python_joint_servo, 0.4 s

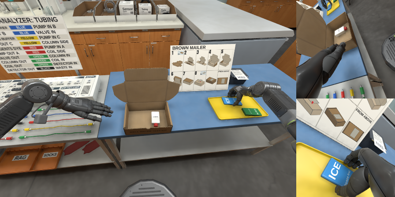R joints 48 56 -43 52 69 -45 -4, 571 -566 826, 2 0 -100, 99 -15 2, 62, tips 15 8 125, 21 85 125, 4 84 125, -12 85 122, -27 86 110. L joints 39 60 -35 112 89 -79 -37, 392 252 923, -3 9 -100, -27 96 9, 30, tips 55 -104 74, 26 -144 97, 4 -153 102, -18 -145 97, -39 -121 88. Torso joints 307. Base. Head -3 46. Camera 87 -5 1397, 67 -3 -74, -5 -100 0
right.servo_j([0.844, 0.972, -0.746, 0.914, 1.208, -0.786, -0.071])
right.gripper.move(0.062)
right.move_thumb(0.015, 0.008, 0.125)
right.move_index(0.021, 0.085, 0.125)
right.move_middle(0.004, 0.084, 0.125)
right.move_ring(-0.012, 0.085, 0.122)
right.move_little(-0.027, 0.086, 0.110)
left.servo_j([0.681, 1.053, -0.604, 1.951, 1.560, -1.372, -0.643])
left.gripper.move(0.030)
left.move_thumb(0.055, -0.104, 0.074)
left.move_index(0.026, -0.144, 0.097)
left.move_middle(0.004, -0.153, 0.102)
left.move_ring(-0.018, -0.145, 0.097)
left.move_little(-0.039, -0.121, 0.088)
torso.move(0.307)
base.move(0.000, 0.000, 0.000)
head.move(-0.050, 0.801)

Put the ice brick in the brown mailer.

right.servo_j([0.840, 0.982, -0.745, 0.930, 1.206, -0.795, -0.061])
right.gripper.move(0.060)
right.move_index(0.021, 0.081, 0.125)
right.move_middle(0.004, 0.086, 0.126)
right.move_little(-0.028, 0.089, 0.109)
left.gripper.move(0.029)
left.move_thumb(0.055, -0.104, 0.075)
left.move_index(0.026, -0.144, 0.096)
left.move_little(-0.040, -0.123, 0.085)
head.move(-0.052, 0.800)
